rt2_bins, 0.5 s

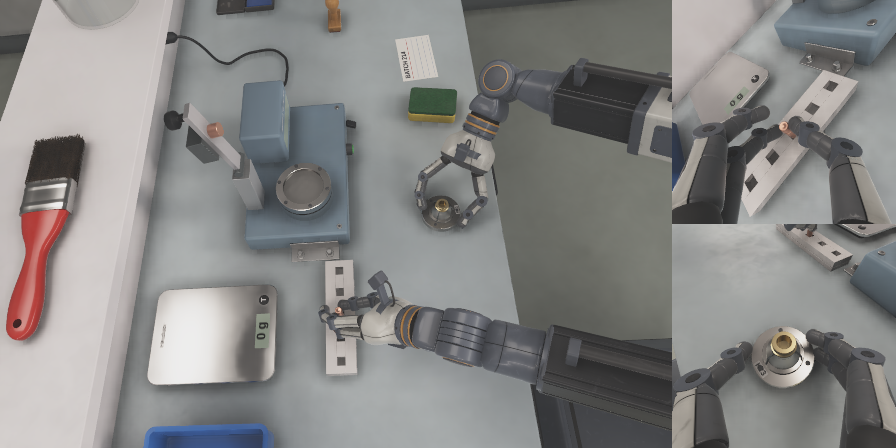R 559 -323 21, 44 63 -63, 85 -52 8, 63, tips 0 -44 146, 12 32 146, -12 40 147. L 748 -132 48, 72 -38 -58, -67 -61 -43, 12, tips 0 13 145, 12 -23 146, -12 -8 147. Camera 672 145 889, 8 -46 -88, -99 2 -10

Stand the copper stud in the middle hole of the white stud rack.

0 128 128 128 128 128 128 159 128 127 128 128 128 128 128 131 129 128 127 126 128 128 128 255 128 132 130 128 128 128 128 120 131
